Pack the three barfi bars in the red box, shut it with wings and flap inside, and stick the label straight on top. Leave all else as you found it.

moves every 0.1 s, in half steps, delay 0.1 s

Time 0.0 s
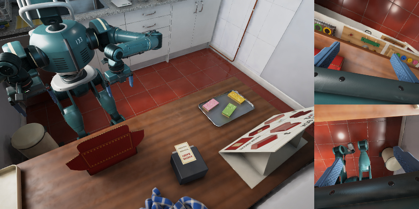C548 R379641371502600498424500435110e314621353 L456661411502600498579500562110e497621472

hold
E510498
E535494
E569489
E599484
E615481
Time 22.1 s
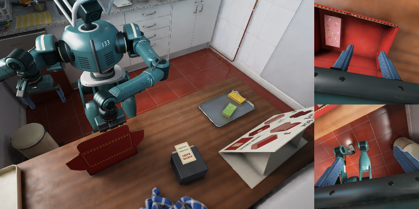C548 R386641377501600497406500465110e319621382 L460672356501600497587500549055e510624415

L584496547501494499500
L584496544500494500500
L583496540501494501500
L580498537501494501500
L577498537501492499500
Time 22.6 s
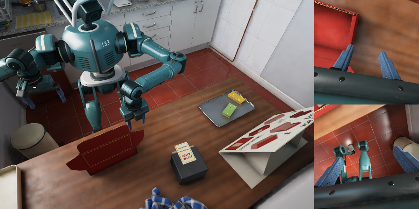C548 R386641377501600497406500465110e319621382 L482671367501600498585501553055e528625429

L576498536501482499500
L574498534501472499500
L573500533500468500500
L570500533500466500500
L569502531500466500500
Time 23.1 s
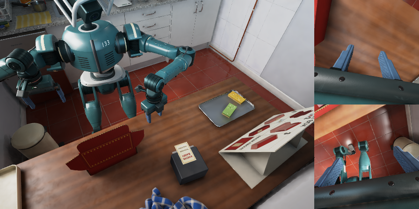C548 R386641377501600497406500465110e319621382 L502670376502600498571500570055e539625444

L569502528500468500500
L570504527500468500500
L570504530501468499505
L569502531501466499500
L567500530500466500500
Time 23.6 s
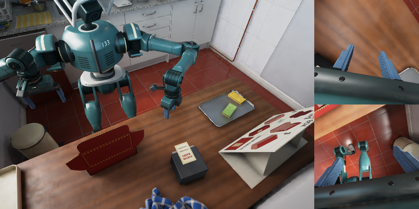C548 R386641377501600497406500465110e319621382 L521671385502600499547500588060e545626457

L566502528500468500497
L563502528500468500500
L562502527500468500500
L563502525500468500500
L565504524500468500500
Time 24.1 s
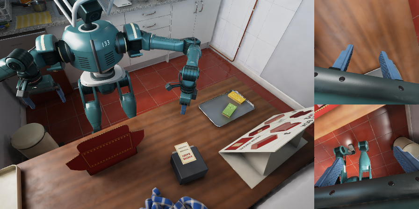C548 R386641377501600497406500465110e319621382 L538672392502600499518500598057e548627467

Re500500500 L566502523500466500500e504494527
L566502523501466499500
L563502523501468499500
L562504521500468500500
L562504518500468500500
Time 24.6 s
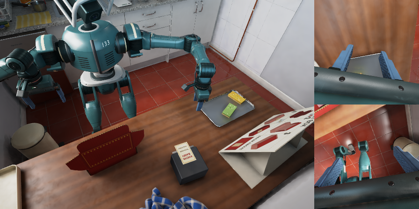C548 R386641377501600497406500465110e319621382 L556672399502600501488500599057e549626473

L560504517500468500500
L559504518500468500500
L559504518500466500500
L559504518500466497505
L559504518500468497500
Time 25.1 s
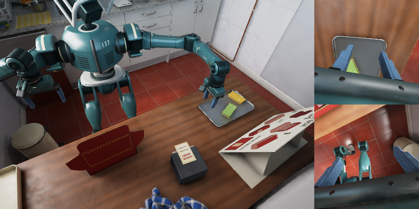C548 R386641377501600497406500465110e319621382 L574674405502600501455500589062e549626475

L560506517500470500497
L565510513500472500500
L568514510500478500500
L572526509500482500500
L573538507500482497500
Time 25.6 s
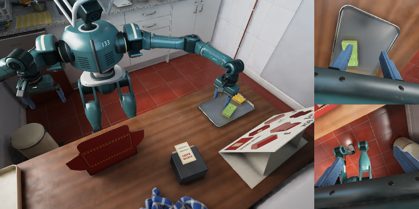C548 R386641377501600497406500465110e319621382 L589676408501600501437499578059e548627469

L568546504500482497500
L558548503500484500500
L537546501500488500500
L520540500500490497500
L507534502
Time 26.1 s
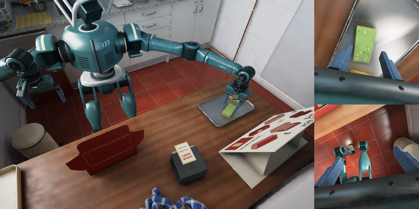C548 R386641377501600497406500465110e319621382 L603689409501600502426499567059e545630457

L501532501
L499528499
L499522499
L500514500
L500508500
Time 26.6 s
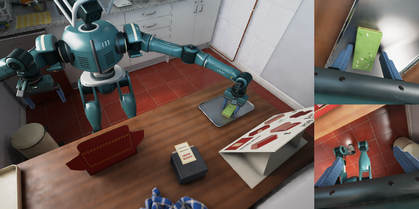C548 R386641377501600497406500465110e319621382 L604695410501600502425500566059e545633457

L500504500
hold
hold
L500500500500500500497
hold
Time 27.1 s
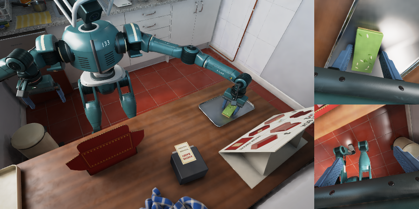C548 R386641377501600497406500465110e319621382 L604696410501600502425500567056e545633457

L500500500500500500497
hold
L500500500500500500497
hold
L500500500500500500497
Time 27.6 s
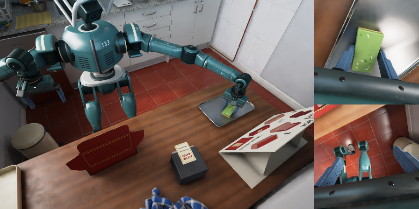C548 R386641377501600497406500465110e319621382 L604696410502600502425500566050e545633457

hold
L500500500500500500497
hold
L500500500500500500497
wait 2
L500494500
L500488500
L500476500
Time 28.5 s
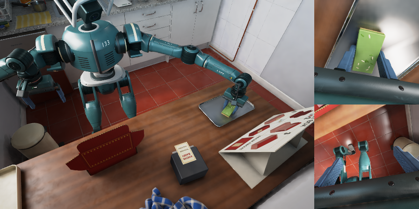C548 R386641377501600497406500465110e319621382 L604694410501600502425500567046e545633457

L497466500
L493458501500504500500
L487456501500508500500
L469454499500518500500
L445454497500528500500
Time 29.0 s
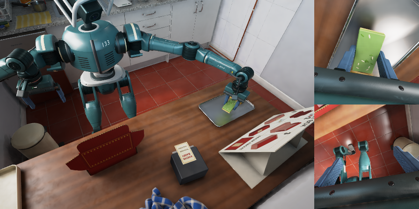C548 R386641377501600497406500465110e319621382 L599683409502600502432500573046e547629463

L419454494500532500500
L403454491501532501500e510486557
L396462487501532501500
L397472485500532503500
L408482483500532503500
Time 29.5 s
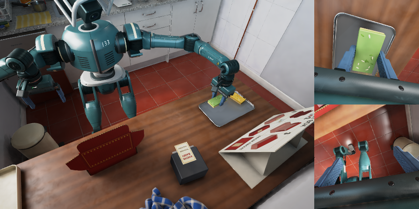C548 R386641377501600497406500465110e319621382 L576674407503600501454500589046e549626476

L420490480500532503500
L424496479501534501500
L427498479500534500500
L431498477499534501500
L433498476500534503500
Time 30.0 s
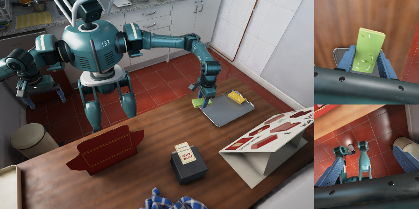C548 R386641377501600497406500465110e319621382 L556673401503600500483500599046e549627475

Re500502500 L434498475501534501500e498494477
L434498475500532500500
L434496475500532500500
L434498475500534500500
L435498473500534500500
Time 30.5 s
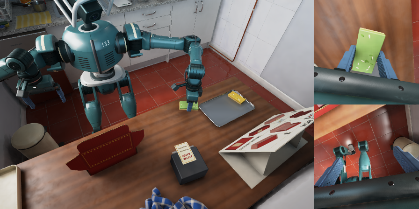C548 R386641377501600497406500465110e319621382 L537672393503600500517500599046e548626468

L437498472500532500500
L437496472500532503500
L438498470500534503500
L438498470500534500500
L437498472500534500500
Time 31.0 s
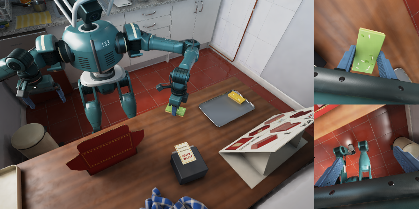C548 R386641377501600497406500465110e319621382 L519672385502600500546499589046e545626456

L436498470500532500500
L436500468500532500500e478492451
L436500468500532500500
L434498466499534501500
L431500469499534501500
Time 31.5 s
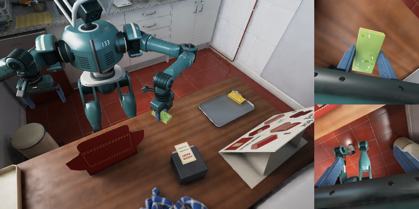C548 R386641377501600497406500465110e319621382 L503671377502600499569500573046e539625443

L430502467500532500500
L429502466500530500500
L427500465500526500500
L426500460500518500500
L422500456500510500500
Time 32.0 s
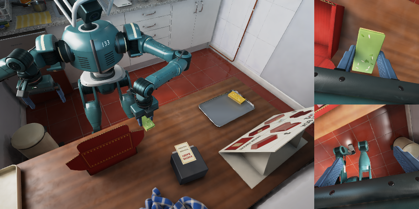C548 R386641377501600497406500465110e319621382 L484672368501600499585500553046e528625428

L418502452497506500500
L415504452497506500500
L417504454500506500500
L420504457500506500500
L425508456
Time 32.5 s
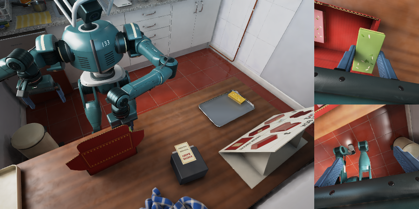C548 R386641377501600497406500465110e319621382 L462673355501600499588499548046e509625414

L429514458
L436520462
L445526469
L465532481
L486536491
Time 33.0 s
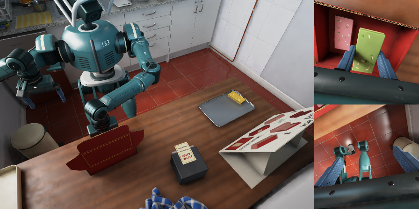C548 R386641377501600497406500465110e319621382 L446680346502600499588499548046e492626407

L500538497
L500534500
L499526501
L499516499
L500508500
